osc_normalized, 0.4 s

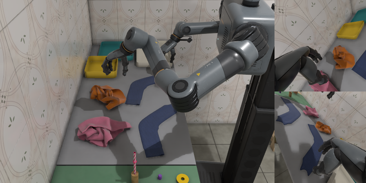R 352 -356 930, 0 0 -100, 84 54 0, 54, tips 17 14 124, 27 83 125, 6 85 125, -16 82 121. L 584 37 1086, 0 1 -100, -95 31 0, 56, tips 17 -12 124, 27 -85 125, 6 -84 125, -16 -82 121. Base. Camera 380 1099 1734, 8 -81 -58, -99 -10 0

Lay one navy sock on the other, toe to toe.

[-0.001, -0.001, -0.036, 0.000, 0.000, 0.000, 0.23, 0.000, 0.022, -0.006, -0.002, -0.020, -0.003, 0.000, -0.016, -0.003, 0.000, 0.000, 0.000, -0.079, -0.156, -0.118, 0.002, -0.003, -0.364, 0.14, 0.005, -0.042, -0.003, -0.001, 0.022, 0.000, 0.000, 0.022, 0.000, 0.001, 0.007, 0.000, 0.000, 0.000, 0.000]
